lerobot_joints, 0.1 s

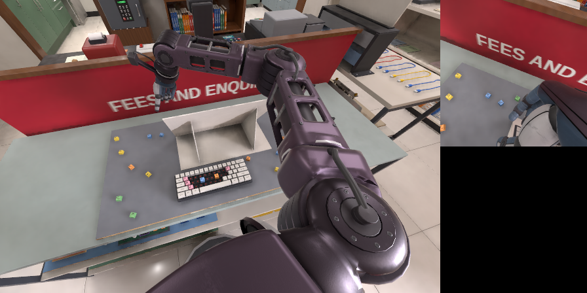R joints 90 40 -85 88 81 -71 80, 581 -104 270, -18 50 -85, 87 -32 -37, 14, tips 12 21 105, 13 58 105, 5 36 63, -8 34 55, -18 33 51. Torso joints 669. Base. Head -34 54. Camera 112 -43 630, 49 -32 -81, -55 -83 0
{"j1.pos": 89.7, "j2.pos": 40.5, "j3.pos": -84.8, "j4.pos": 87.6, "j5.pos": 81.0, "j6.pos": -70.8, "j7.pos": 80.4, "grip.pos": 17, "thumb_x.pos": 12.2, "thumb_y.pos": 20.8, "thumb_z.pos": 104.8, "index_x.pos": 12.6, "index_y.pos": 58.1, "index_z.pos": 105.5, "middle_x.pos": 5.1, "middle_y.pos": 36.3, "middle_z.pos": 62.8, "ring_x.pos": -8.4, "ring_y.pos": 33.9, "ring_z.pos": 55.3, "little_x.pos": -18.2, "little_y.pos": 32.8, "little_z.pos": 50.6, "t1.pos": 668.7, "forward.pos": 0.0, "left.pos": 0.0, "turn_left.pos": 0.0, "pan.pos": -33.6, "tilt.pos": 54.3}

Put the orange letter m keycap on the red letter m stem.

{"j1.pos": 90.5, "j2.pos": 45.4, "j3.pos": -83.7, "j4.pos": 84.6, "j5.pos": 84.2, "j6.pos": -73.7, "j7.pos": 63.4, "grip.pos": 17, "thumb_x.pos": 12.2, "thumb_y.pos": 20.9, "thumb_z.pos": 104.9, "index_x.pos": 12.5, "index_y.pos": 58.1, "index_z.pos": 105.5, "middle_x.pos": 4.7, "middle_y.pos": 36.6, "middle_z.pos": 62.6, "ring_x.pos": -8.6, "ring_y.pos": 33.5, "ring_z.pos": 55.4, "little_x.pos": -17.4, "little_y.pos": 32.5, "little_z.pos": 50.2, "t1.pos": 668.1, "forward.pos": -0.1, "left.pos": 0.0, "turn_left.pos": 0.0, "pan.pos": -33.6, "tilt.pos": 54.3}
